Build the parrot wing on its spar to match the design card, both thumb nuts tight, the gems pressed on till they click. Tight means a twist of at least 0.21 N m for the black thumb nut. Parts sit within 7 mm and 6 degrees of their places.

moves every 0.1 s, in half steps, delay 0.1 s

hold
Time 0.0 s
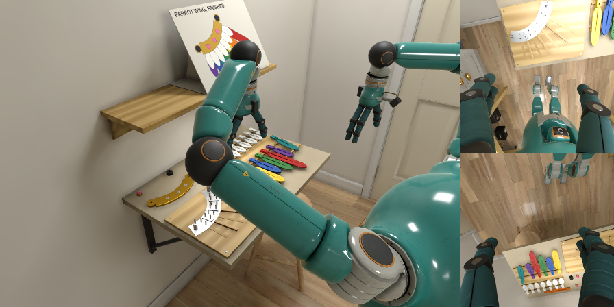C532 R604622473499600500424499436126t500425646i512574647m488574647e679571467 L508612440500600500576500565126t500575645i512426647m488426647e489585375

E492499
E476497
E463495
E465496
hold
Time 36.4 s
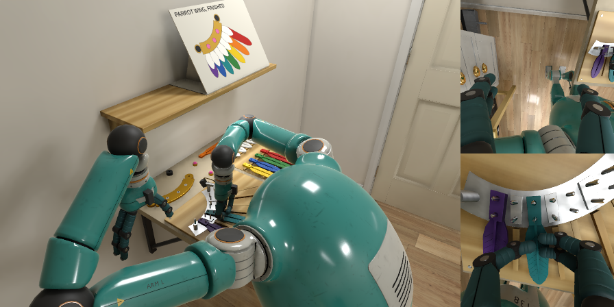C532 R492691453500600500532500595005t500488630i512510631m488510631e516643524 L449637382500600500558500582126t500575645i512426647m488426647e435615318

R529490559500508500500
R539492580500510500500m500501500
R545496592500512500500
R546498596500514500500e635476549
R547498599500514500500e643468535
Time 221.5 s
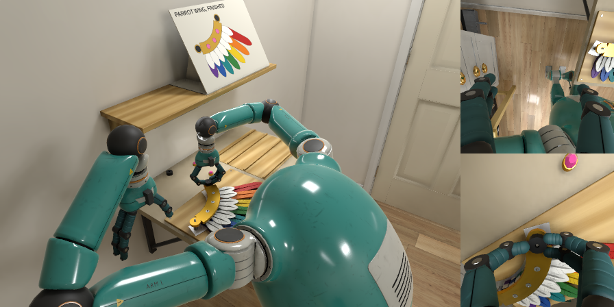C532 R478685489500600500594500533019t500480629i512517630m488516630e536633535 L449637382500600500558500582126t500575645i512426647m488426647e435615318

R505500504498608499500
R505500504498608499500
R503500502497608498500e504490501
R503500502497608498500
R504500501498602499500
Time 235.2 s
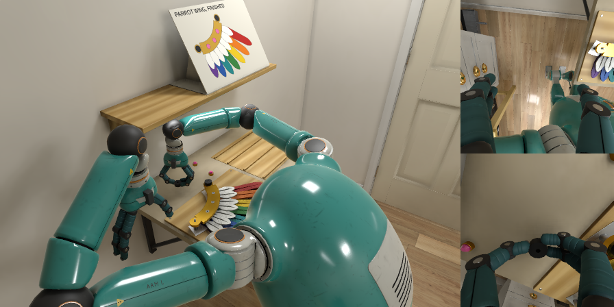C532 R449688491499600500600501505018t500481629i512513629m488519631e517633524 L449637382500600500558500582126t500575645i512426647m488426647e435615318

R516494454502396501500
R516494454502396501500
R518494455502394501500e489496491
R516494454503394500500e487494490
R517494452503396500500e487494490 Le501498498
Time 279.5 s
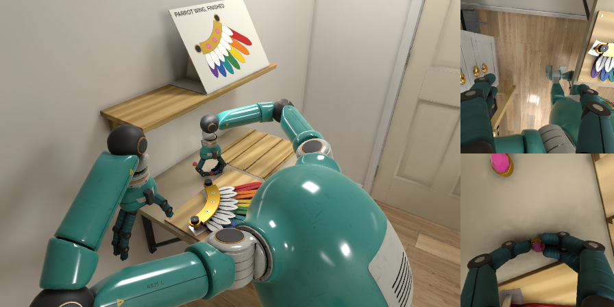C532 R479697520500600500588500547014t500483630i512513631m488515631e551635539 L449637382500600500558500582126t500575645i512426647m488426647e435615318

Rt500503498i500498499m500498499
R500496500t500503499m500497499
R500492500
R500482500
R500476500i500497499m500496498
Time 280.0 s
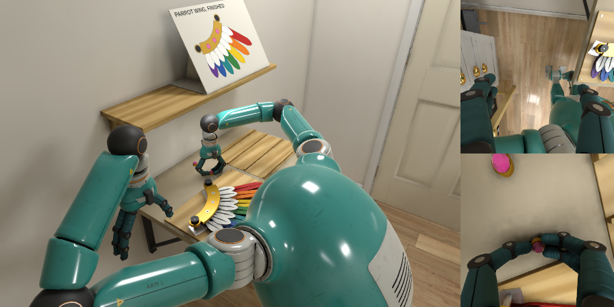C532 R479697520500600500588500547013t500484628i512513630m488515630e551634539 L449637382500600500558500582126t500575645i512426647m488426647e435615318

R500478500t500503499
R500484500
R500490500
hold
Rt500504499i500497499
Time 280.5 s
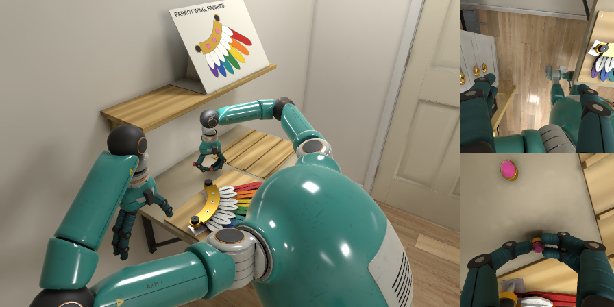C532 R479692520500600500588500547013t500484629i512513630m488515630e551632539 L449637382500600500558500582126t500575645i512426647m488426647e435615318

Rm500495498
hold
hold
Ri500496498
R500502500
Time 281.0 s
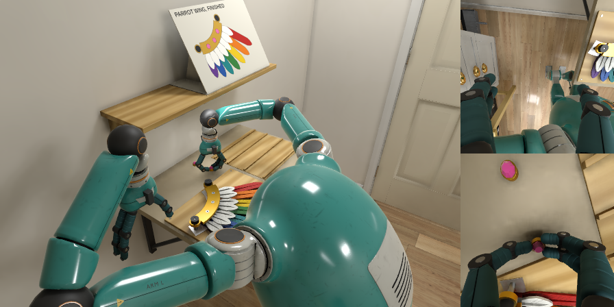C532 R479692520500600500588500547012t500484629i512513631m488515631e551632539 L449637382500600500558500582126t500575645i512426647m488426647e435615318

hold
hold
hold
R500494490500502500500
R503488477500504500500
R506478457500508500500
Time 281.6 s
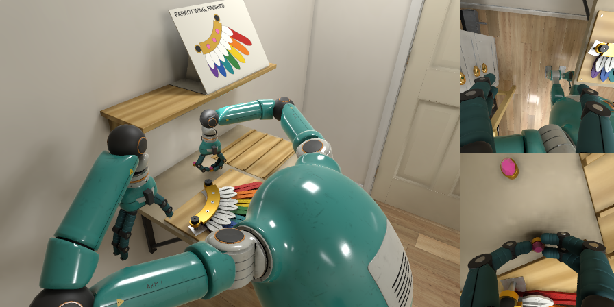C532 R479691518500600500589500546012t500484629i512513631m488514631e551632539 L449637382500600500558500582126t500575645i512426647m488426647e435615318

R509468438498512499500
R510462421498514499500
R510460411498516499500e468478492
R510468403498518499500e463480486
R509480402498518499500e454482484
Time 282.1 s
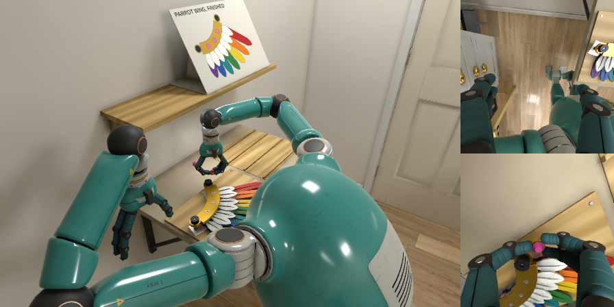C532 R481682499500600501594500534012t500484629i512513631m488514631e546629538 L449637382500600500558500582126t500575645i512426647m488426647e435615318

R507496401498518499500e444494481
R504504401498518499500
R504510411498516499500
R503512428498512499500
R502512453498508499500m500494497
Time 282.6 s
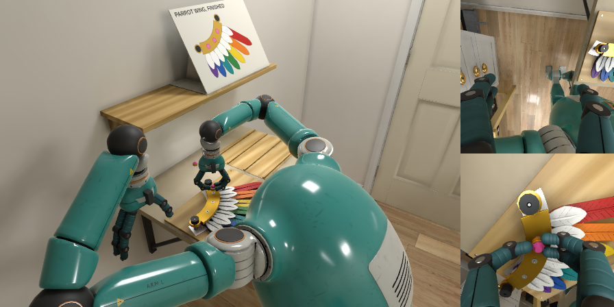C532 R482681476500600501598500521012t500484629i512513631m488514631e531627532 L449637382500600500558500582126t500575645i512426647m488426647e435615318

R501508473498506499500
R500504487
hold
hold
hold
R499500507
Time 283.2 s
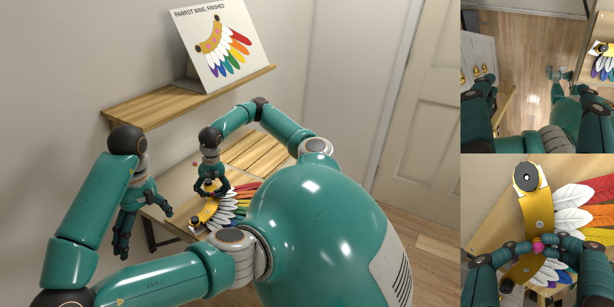C532 R482683469500600500599500516012t500484629i512513631m488514631e525628529 L449637382500600500558500582126t500575645i512426647m488426647e435615318

R500500513
R499500520
R500500526
R499500527502500501500
R498504522
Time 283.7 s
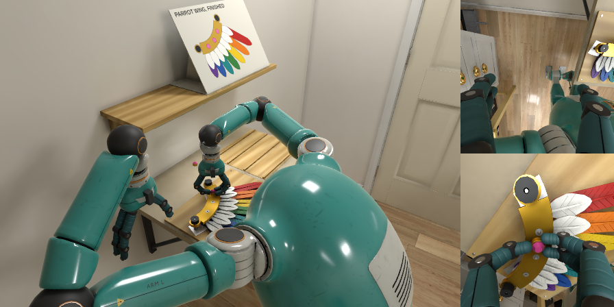C532 R482683473500600500599500516012t500484629i512513631m488514631e528628531 L449637382500600500558500582126t500575645i512426647m488426647e435615318

R500508513
R501510506
R500510500
R498510499
R500510500
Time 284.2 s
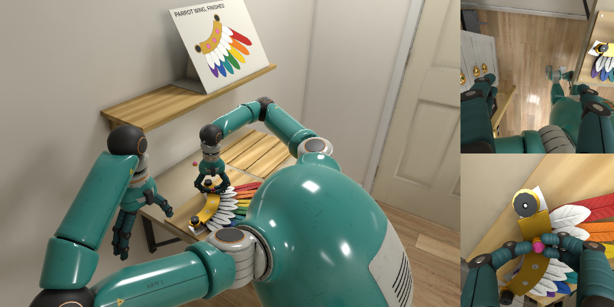C532 R482685476500600500599500516012t500484629i512513630m488514631e531629532 L449637382500600500558500582126t500575645i512426647m488426647e435615318

R500508500
hold
hold
R497506500
hold
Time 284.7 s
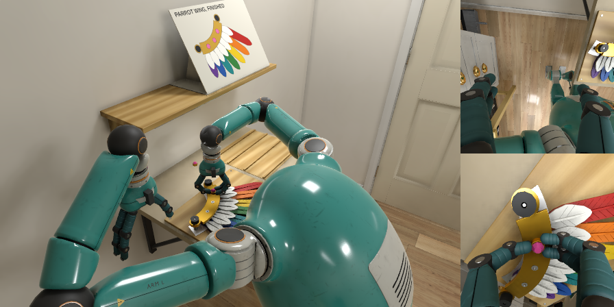C532 R483686476500600501599500516012t500484629i512513630m488514630e531630532 L449637382500600500558500582126t500575645i512426647m488426647e435615318

R497500500
R497496500
hold
hold
Rt500503499i500497498m500495497
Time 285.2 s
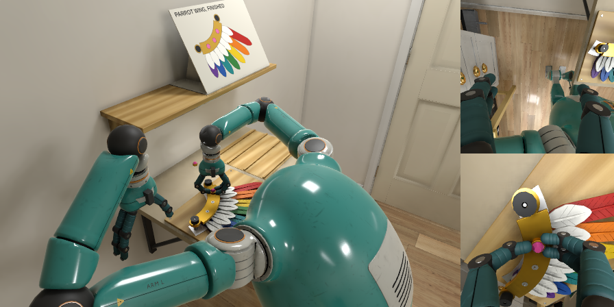C532 R482685476500600500599500516013t500484630i512513631m488515631e530629532 L449637382500600500558500582126t500575645i512426647m488426647e435615318

Rt500501500i500499500m500498499
Rt500499500i500501500m500501500
Rt500498500i500502500m500502500
R500498500t500496500i500504500m500504500
Rt500495500i500505500m500505500
Rt500497500
Ri500503500m500502500
hold
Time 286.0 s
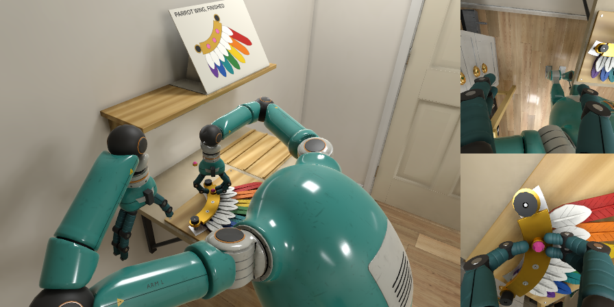C532 R482685476500600500599500516022t500479630i512517631m488519631e530629532 L449637382500600500558500582126t500575645i512426647m488426647e435615318

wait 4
R500496500
R500492500
R499486502
R501480506
R502478517500502500500
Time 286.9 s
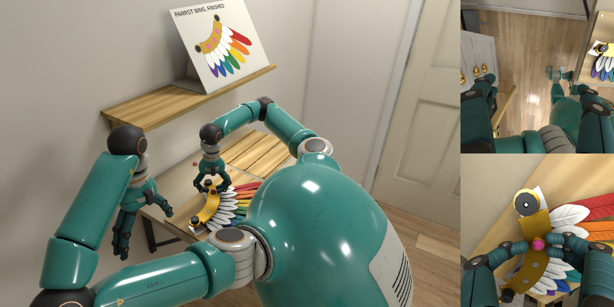C532 R482683476500600500599500516024t500479630i512520631m488520631e531628532 L449637382500600500558500582126t500575645i512426647m488426647e435615318

R504482534500506500500
R502488558500508500500e548486517
R500496580500510500500
R492504591500512500500
R479512593500512500500
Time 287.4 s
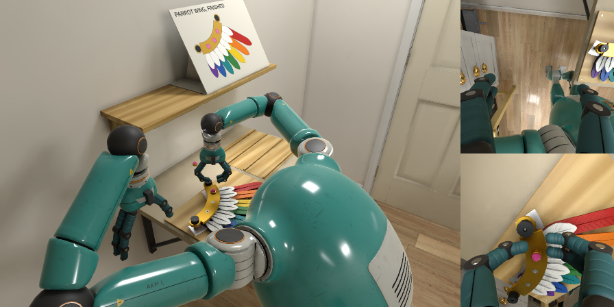C532 R483680488500600500599500511024t500479630i512520631m488520631e540626535 L449637382500600500558500582126t500575645i512426647m488426647e435615318

R466518591500512500500
R457522589502514501500
R452520589502514501500
R449516590502514501500
R449516590502514501500
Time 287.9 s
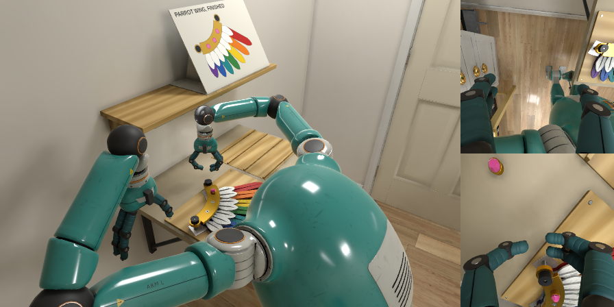C532 R474684512500600500600500498024t500479630i512520631m488520631e544629537 L449637382500600500558500582126t500575645i512426647m488426647e435615318

R450518585502512501500
R454518581502512501500e467504489
R461516568502510501500
R471510549503506502500
R482508529502504501500
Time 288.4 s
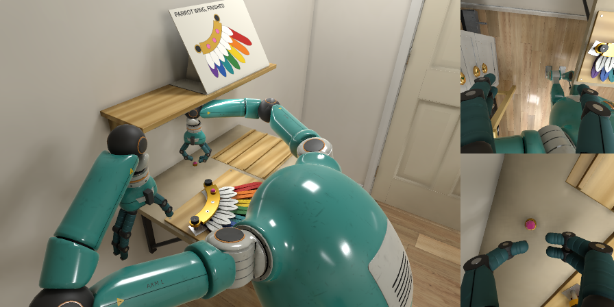C532 R462689534501600499599499487024t500479630i512520631m488520631e536632535 L449637382500600500558500582126t500575645i512426647m488426647e435614318

R490502515
hold
hold
hold
R501504498
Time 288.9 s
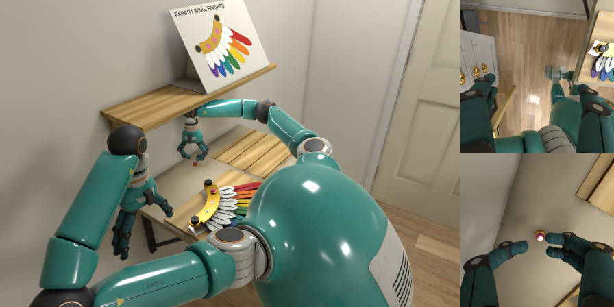C532 R459690538500600500599500485024t500479630i512520631m488520631e534633534 L449637382500600500558500582126t500575645i512426647m488426647e435615318

R503510500
R506520499
R506526499
R504526501
R502520501
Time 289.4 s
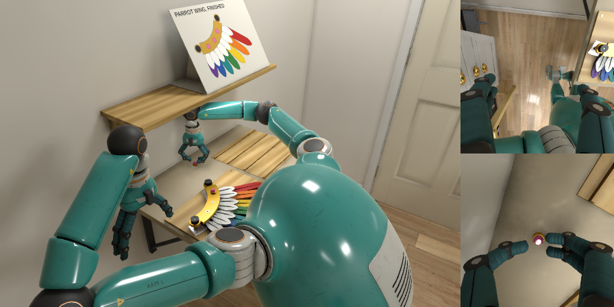C532 R460693538500600500599500485024t500479630i512520631m488520631e535634535 L449637382500600500558500582126t500575645i512426647m488426647e435615318

R500516500
R500510500
R500504500
hold
R500500500
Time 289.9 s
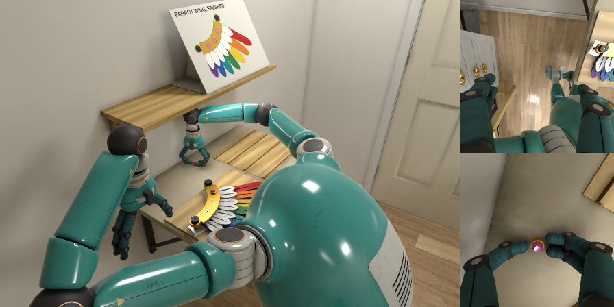C532 R461697538500600500599500485024t500479630i512520631m488520631e535636535 L449637382500600500558500582126t500575645i512426647m488426647e435615318

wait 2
R500502500
R500504500
R500504500
hold
Ri500501500
hold
Rt500506500i500496500m500496500
R500500500i500495500m500495500
Rm500495500
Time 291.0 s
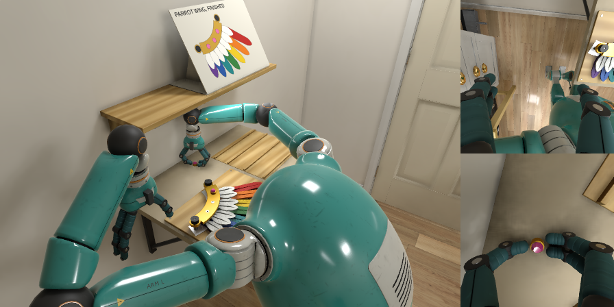C532 R461698538500600500599500485023t500480630i512519630m488520631e535636535 L449637382500600500558500582126t500575645i512426647m488426647e435615318

Rt500503499i500495500m500495500
Rt500498499i500495500m500499500
Ri500495500m500501500
Rt500500499i500500499m500499500
Rt500504499i500500499m500497499
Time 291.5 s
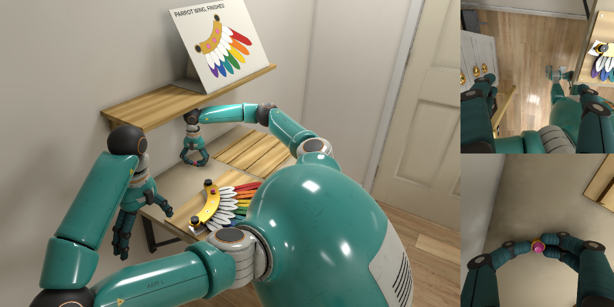C532 R461697538500600500599500485015t500482629i512512631m488516631e535636535 L449637382500600500558500582126t500575645i512426647m488426647e435615318

hold
hold
R500498500t500503499i500498499
R500496500i500497499m500496499
R500492500m500496498
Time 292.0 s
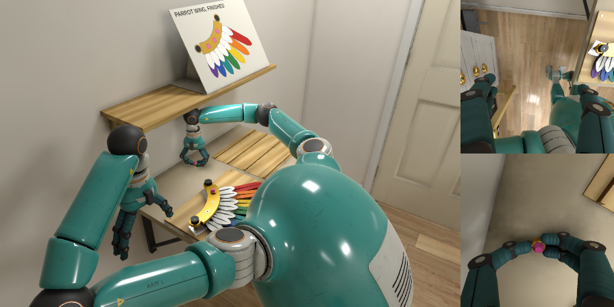C532 R461697538500600500599500485013t500484629i512513630m488515631e535636535 L449637382500600500558500582126t500575645i512426647m488426647e435615318

R500484500t500503498
R500476500t500504498m500496498
R500478500
R500484500i500497499
R500490500m500495498
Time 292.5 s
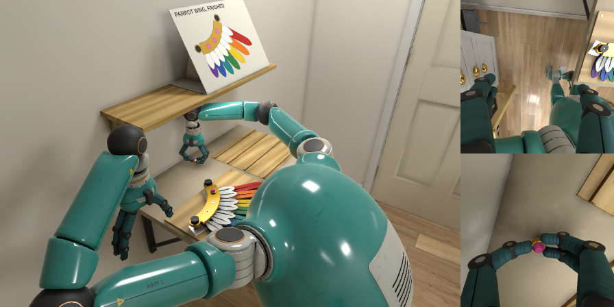C532 R461693538500600500599500485012t500484629i512513630m488515631e535634535 L449637382500600500558500582126t500575645i512426647m488426647e435615318

hold
hold
Ri500496498
R501500498m500495497
R506498489
R513494477
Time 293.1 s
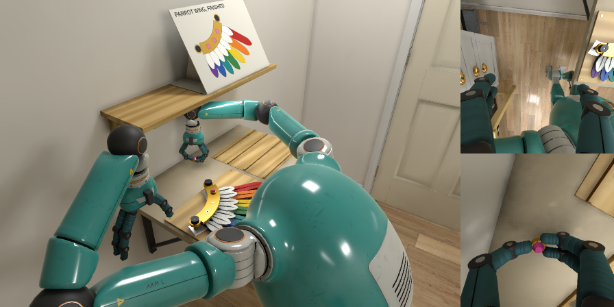C532 R461692538500600500599500485012t500484629i512512631m488515631e535634535 L449637382500600500558500582126t500575645i512426647m488426647e435615318

R524488457
R533484439
R543480424
R547478415498502499500
R550478412
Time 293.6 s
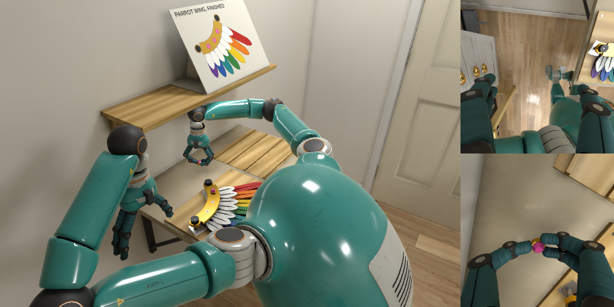C532 R468688525500600501599501485012t500484629i512512631m488515631e542632537 L449637382500600500558500582126t500575645i512426647m488426647e435615318

R550478412
R548478411e512482502
R545478411e502480497
R536480406e485482493
R525484405497500498500
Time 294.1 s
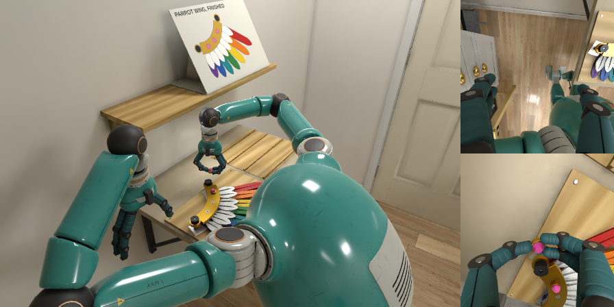C532 R480682501499600501599501484012t500484629i512512631m488515631e546627537 L449637382500600500558500582126t500575645i512426647m488426647e435614318

R510488401
R500494398
R493502397
R490508400
R493514410498502499500
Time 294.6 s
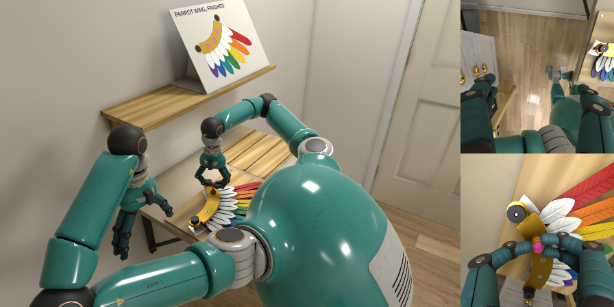C532 R483680475500600501599501484012t500484629i512512630m488515631e531626532 L449637382500600500558500582126t500575645i512426647m488426647e435615318

R493516423e437500460
R495514445
R496510466
R498506483
hold
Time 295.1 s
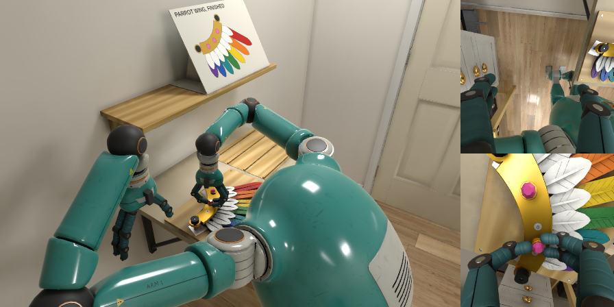C532 R481683457500600500599500483012t500484629i512512630m488515631e516626523 L449637382500600500558500582126t500575645i512426647m488426647e435615318

hold
hold
R502500507
R502500514
R504498521t500504499m500494496
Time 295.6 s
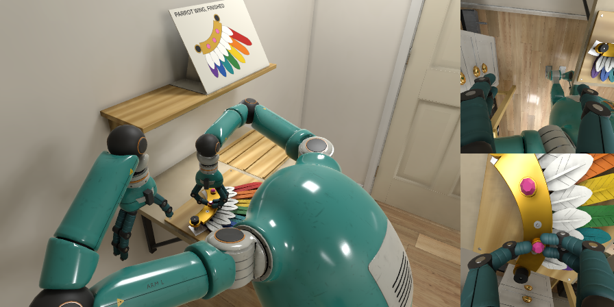C532 R481683457500600500599500483012t500484629i512512630m488515631e516626523 L449637382500600500558500582126t500575645i512426647m488426647e435615318

R504500527
R506502528
R504504524
R503506512
R502510504
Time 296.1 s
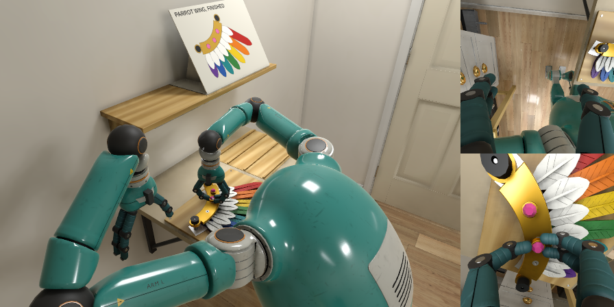C532 R482684463500600500599500483012t500484629i512512630m488514631e521627527 L449637382500600500558500582126t500575645i512426647m488426647e435615318

R500512500
R500512500
R499510502
R499508502
hold
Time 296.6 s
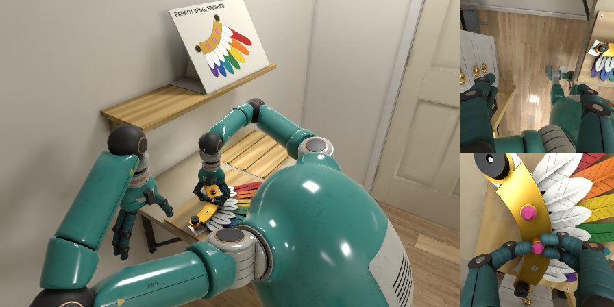C532 R483686463500600500599500483012t500484629i512512630m488515630e522628527 L449637382500600500558500582126t500575645i512426647m488426647e435615318

hold
R497500500
R497496500
hold
R499496502
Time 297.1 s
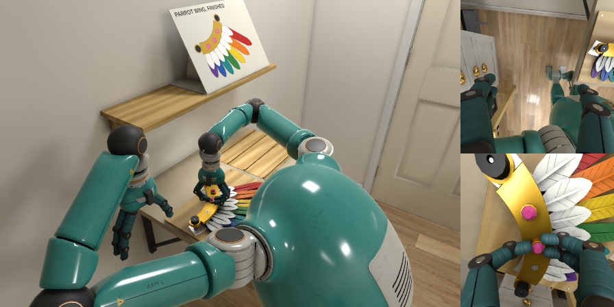C532 R482686463500600500599500483013t500484630i512512630m488515630e521628527 L449637382500600500558500582126t500575645i512426647m488426647e435615318

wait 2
Rt500503499m500495498
Rt500501499i500499499m500498499
Rt500499500i500501500m500501500
Rt500498500i500502500m500502500
Rt500496500i500504500m500504500
Rt500495500i500505500m500504500
Ri500506500m500504500
Rm500501500
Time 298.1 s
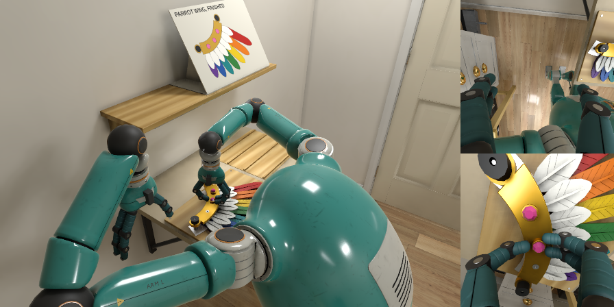C532 R482685464500600500599500483020t500480630i512516631m488519631e522628527 L449637382500600500558500582126t500575645i512426647m488426647e435615318

hold
Rt500500499
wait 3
R501496498
R501492498
R500482500
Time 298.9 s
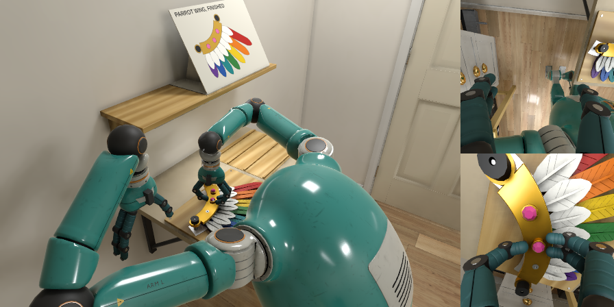C532 R482685464500600500599500483025t500479629i512520631m488520631e522628527 L449637382500600500558500582126t500575645i512426647m488426647e435615318

R500474500
R498466499
R498460499
R500464500
R502472501
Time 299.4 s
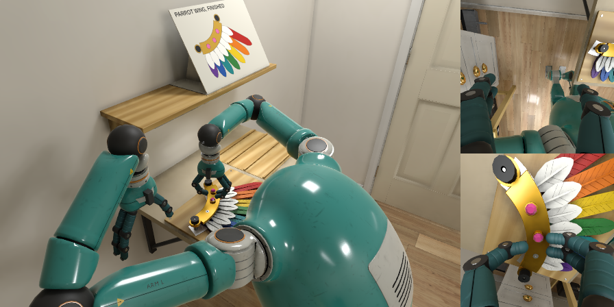C532 R482677463500600500599500483025t500479629i512520631m488520631e522624527 L449637382500600500558500582126t500575645i512426647m488426647e435615318

R500486500
R500496500
hold
hold
B500502500
B500507502
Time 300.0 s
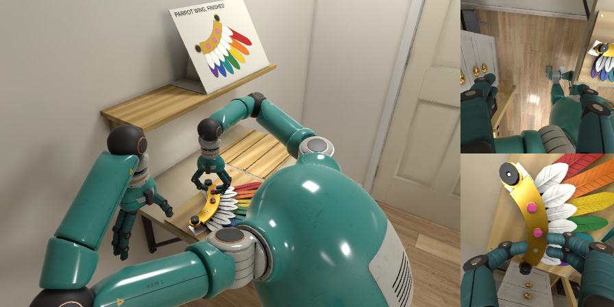C532 R482674463500600500599500483025t500479629i512520631m488520631e522622526 L449637382500600500558500582126t500575645i512426647m488426647e435615318

B500515504
B501522505
B501528506
B502531507
B502532508
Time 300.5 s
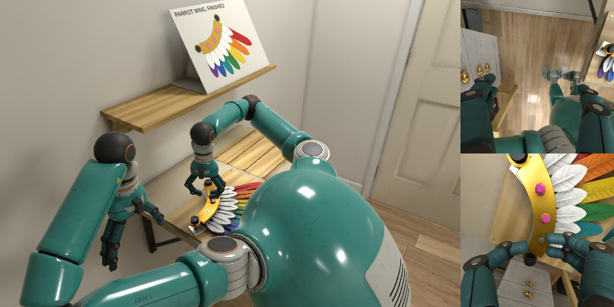C532 R476674455500600500599500485025t500479629i512520631m488520631e515622519 L444637373500600500556500583126t500575645i512426647m488426647e431615310

B501531508
B501528507
B501522505
B501515503
B500507502
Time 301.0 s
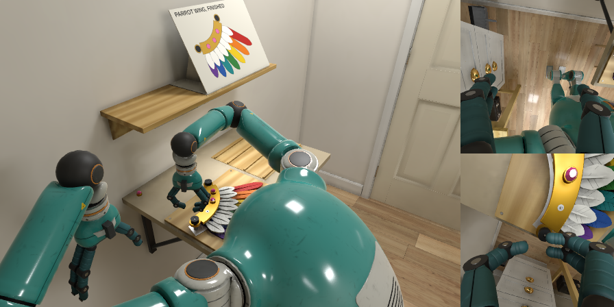C532 R465674441500600500599500487025t500479629i512520631m488520631e502622505 L435637358500600500554500584126t500575645i512426647m488426647e424615294

hold
hold
hold
hold
hold
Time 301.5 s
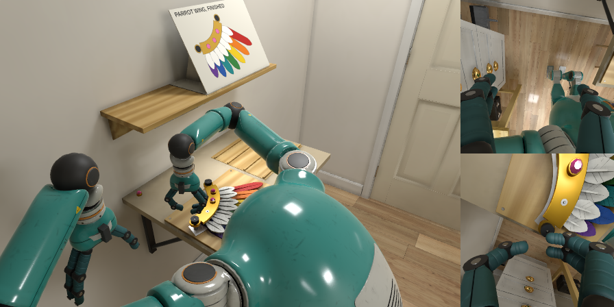C532 R464674439500600500599500488025t500479629i512520631m488520631e501622504 L434637356500600500554500584126t500575645i512426647m488426647e423615292

hold
R492502509500510500500
R481506518500522503500
R464514532500540506500
R449522546500558506500
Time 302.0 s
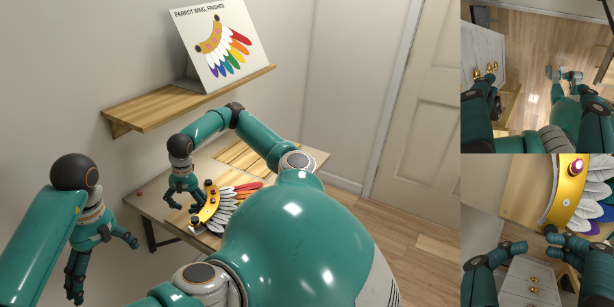C532 R462674441499600500598501480025t500479629i512520631m488520631e501622504 L434637356500600500554500584126t500575645i512426647m488426647e423615292

R436534558499572507500
R428540564496580510500
R425540570495586512500
R424534572495588512500
R421526572494590513500e497514500
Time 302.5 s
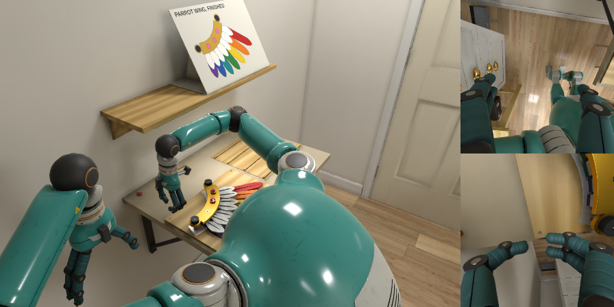C532 R445683457492600502564506423025t500479629i512520631m488520631e504628507 L434637356500600500554500584126t500575645i512426647m488426647e423615292

R420518574491592513500e494510498
R419512575490592515500e493512496
R420512574487590515500e484516491
R428510564487582515500e482516490
R437508557488570514500e481514489
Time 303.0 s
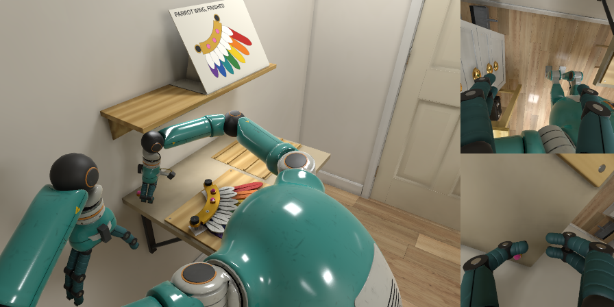C532 R424689477483598505484502401025t500479629i512520631m488520631e501632506 L434637356500600500554500584126t500575645i512426647m488426647e423615292

R453504541491552511500e485508490
R468504531493536508500e487502491
R480502517496522505500e494502495
R489502509497514503500
R495500503
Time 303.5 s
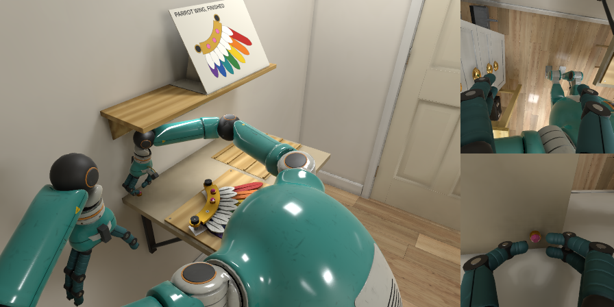C532 R412690487478597506443492418025t500479629i512520631m488520631e497634503 L434637356500600500554500584126t500575645i512426647m488426647e423615292

hold
R500500500
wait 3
R502506501
R500512503501500498500
R499518504501500496500
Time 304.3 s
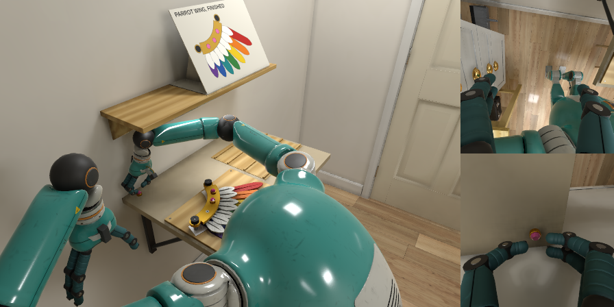C532 R412690488477597506441491420025t500479629i512520631m488520631e497634503 L434637356500600500554500584126t500575645i512426647m488426647e423615292

R499524504500500494500
R497526503498500493500
R496522505500500494500
R497514503501500496500
R499510502
